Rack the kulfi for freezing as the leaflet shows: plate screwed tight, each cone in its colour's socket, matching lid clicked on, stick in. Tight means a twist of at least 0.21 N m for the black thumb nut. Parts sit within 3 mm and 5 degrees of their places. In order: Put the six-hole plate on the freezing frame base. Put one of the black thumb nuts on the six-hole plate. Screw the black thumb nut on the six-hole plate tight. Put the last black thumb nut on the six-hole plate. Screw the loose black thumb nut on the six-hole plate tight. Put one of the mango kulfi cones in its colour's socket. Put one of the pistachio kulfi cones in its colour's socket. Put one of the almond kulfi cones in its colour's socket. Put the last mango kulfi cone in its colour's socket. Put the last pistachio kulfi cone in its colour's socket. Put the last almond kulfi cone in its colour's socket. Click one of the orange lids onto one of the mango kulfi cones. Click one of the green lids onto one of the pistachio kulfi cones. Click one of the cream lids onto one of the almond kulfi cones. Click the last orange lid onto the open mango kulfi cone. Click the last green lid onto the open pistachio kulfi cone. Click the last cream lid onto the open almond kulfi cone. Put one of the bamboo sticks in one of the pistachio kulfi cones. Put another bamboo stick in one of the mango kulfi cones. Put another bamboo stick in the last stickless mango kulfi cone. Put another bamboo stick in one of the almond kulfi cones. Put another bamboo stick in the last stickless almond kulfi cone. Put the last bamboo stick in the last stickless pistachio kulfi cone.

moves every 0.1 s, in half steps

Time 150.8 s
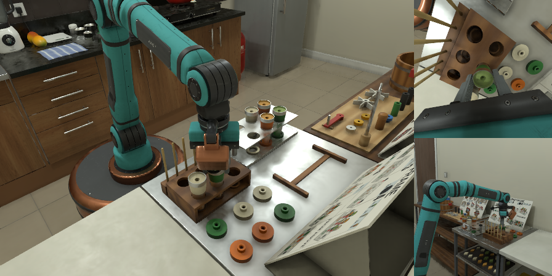C535 R498624389500600500600500495043

R500472502
R498446502
R498426504
R501414510
R505416524
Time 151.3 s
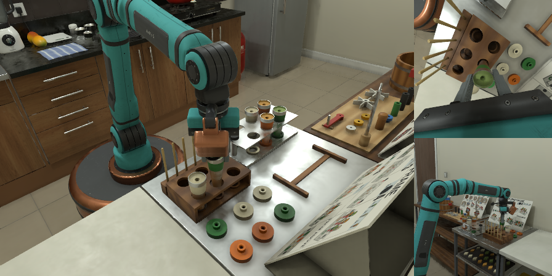C535 R498613389500600500600500494043

R515428553
R527444585
R534460614
R539472630
R541482638
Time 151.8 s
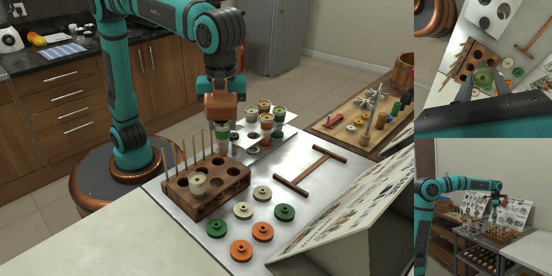C535 R503602407500600500600500495043

R541486638
R541492640
R541496638
R539506626
R532516606
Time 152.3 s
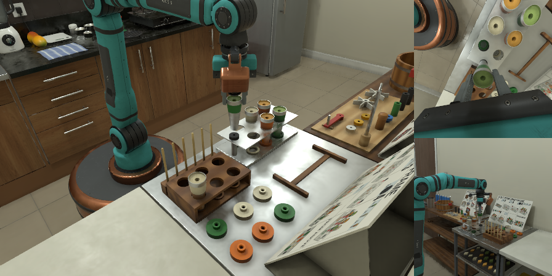C535 R512601436500600500600500495043

R522524573
R512526543
R505518520
hold
hold
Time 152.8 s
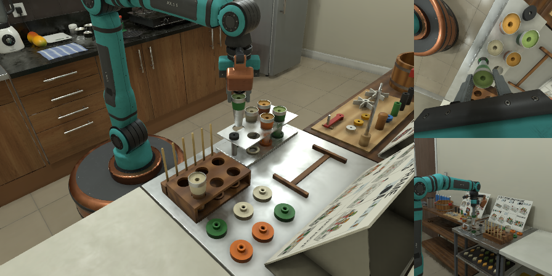C535 R516606446500600500600500494043

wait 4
R498498500
hold
hold
R498508500
R498524500
R498548502
R498566502
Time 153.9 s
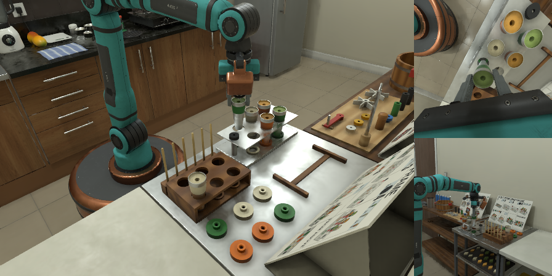C535 R516610446500600500600500495043

R498566502
R498558502
R498542500
R498530502
R498516500
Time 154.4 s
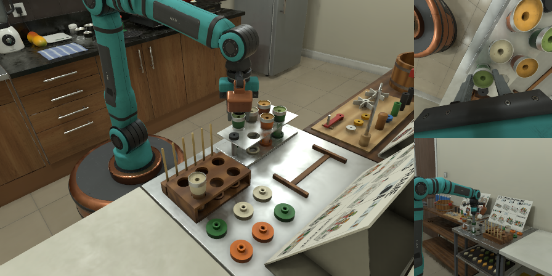C535 R516622446500600500600500495043

R498506502
hold
hold
R500498502500500500514
R500498500500500500511
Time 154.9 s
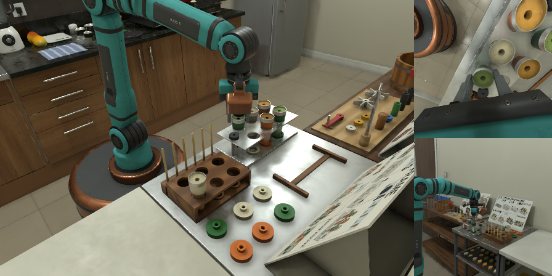C535 R516623446500600500600500494054

hold
R498498500
R498492502
R498480502
R498466498
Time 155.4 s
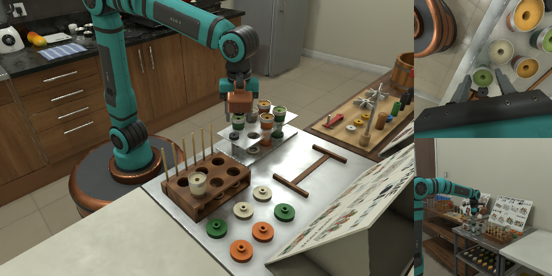C535 R516621446500600500600500494054

R497458488
R496458464
R496464430
R497476396500500500504
R495484372
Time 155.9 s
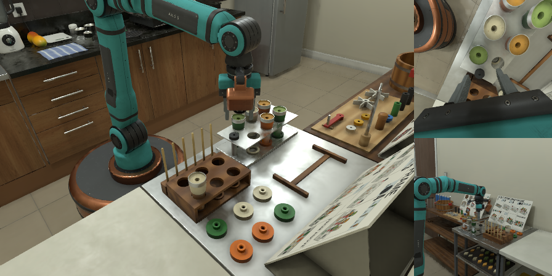C535 R515614433500600500600500495058

R487490359500500500497
R474492355
R459494358
R441492365
R423492374
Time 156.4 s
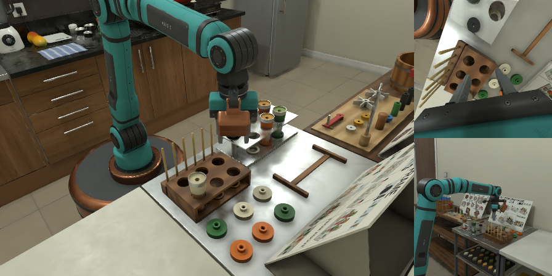C535 R508613402500600501600500495055

R408494385
R402496397498500500504
R405500409
R422504428498500502497
R445508451
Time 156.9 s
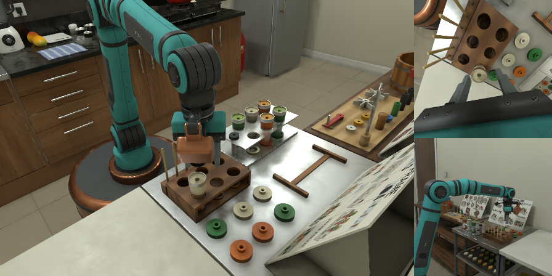C535 R489613381500600501600500494056

R469508474
R485504491498500500500
hold
hold
hold
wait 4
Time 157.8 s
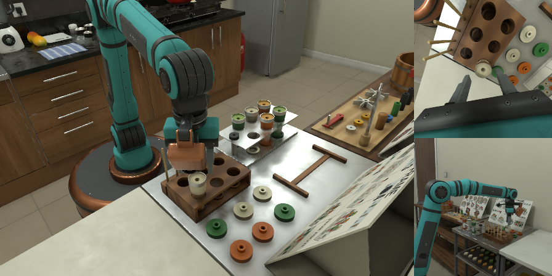C535 R486614379500600500600500494056

R500496504
hold
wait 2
R500508502
R500518504
R500532504
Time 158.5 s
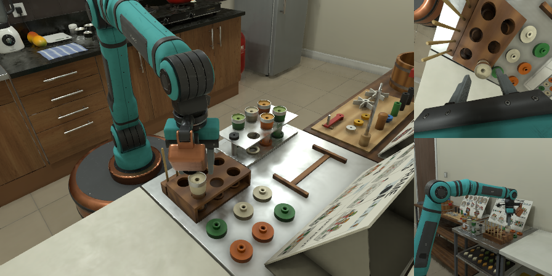C535 R486616379500600500600500494056

R498540504
R498538502
R498532502
R500518502
R500506502500500500460
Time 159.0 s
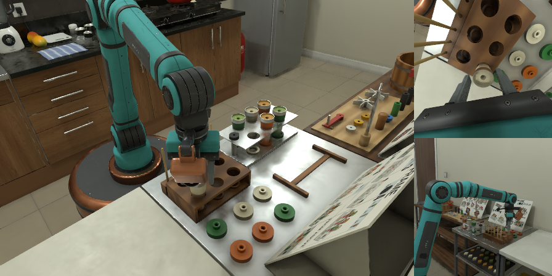C535 R486624379500600500600500494056

R500500502500500500460
R500498502500500500460
R498498502498500500490
R500494502498500500490
R500484502500500500490
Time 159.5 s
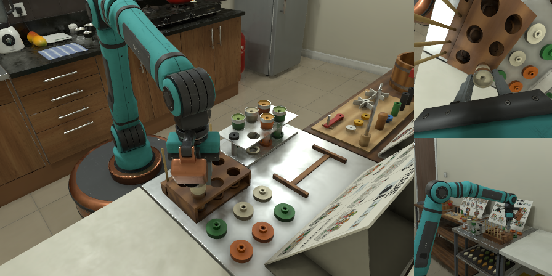C535 R486624379500600500600500494043

R500466502500500500500
R498440504
R498420504
R505422510
R513436521
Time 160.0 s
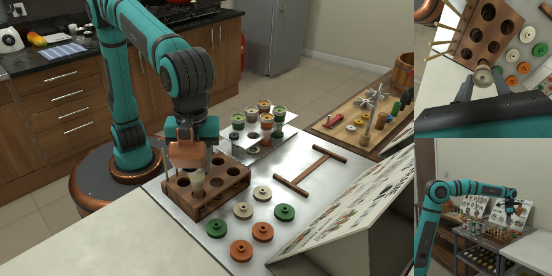C535 R487612379500600500600500494043

R533454550
R552466579
R572474606
R583482620
R589486627
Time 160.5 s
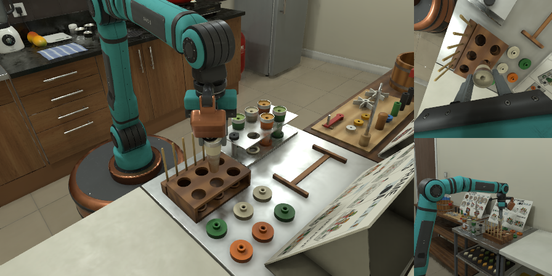C535 R498605396499600500600501494043

R591490629
R591490631
R591490629
R585494622
R576500608
